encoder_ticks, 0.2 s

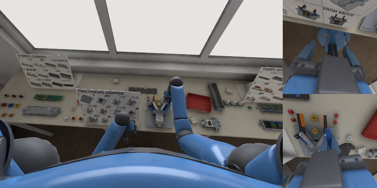R joints -2 13 89 0 -102 -9, 517 -198 102, 0 0 -100, 20 -98 0, 15. L joints -30 -19 124 0 -106 28, 282 98 112, 0 0 -100, -4 -100 0, 94. Torso joints 776. Base. Camera 98 2 886, 51 1 -86, 2 -100 0
2020,2197,3060,2045,888,1943,15,1705,1834,3464,2050,846,2362,94,776,0,0,2048

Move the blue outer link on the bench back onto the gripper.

1951,2173,3089,2051,883,1940,9,1705,1834,3464,2050,846,2363,94,776,0,0,2048
